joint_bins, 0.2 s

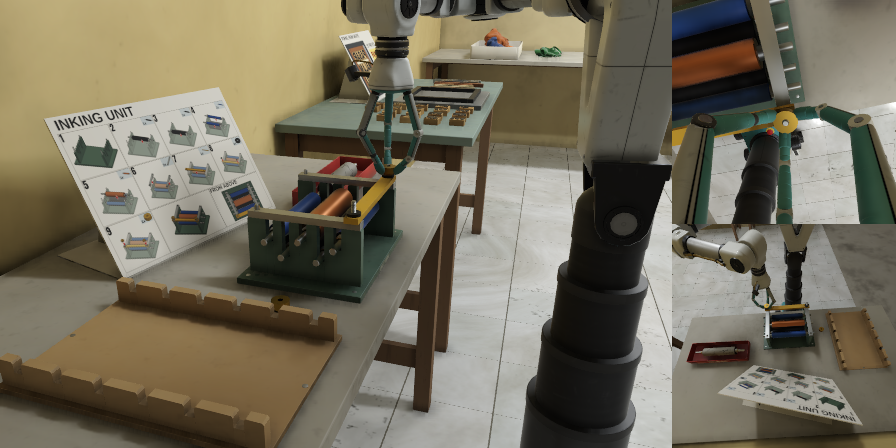R joints 85 65 -89 126 -94 88 17, 360 -212 152, -1 1 -100, -72 -69 0, 21, tips 0 -16 198, 17 9 199, -12 8 199. Torso joints 370. Camera 179 836 457, 24 -90 -37, -97 -26 0

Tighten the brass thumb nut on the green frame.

127 129 129 129 127 128 141 85 128 128 128 128 128 128 128 128 128 128
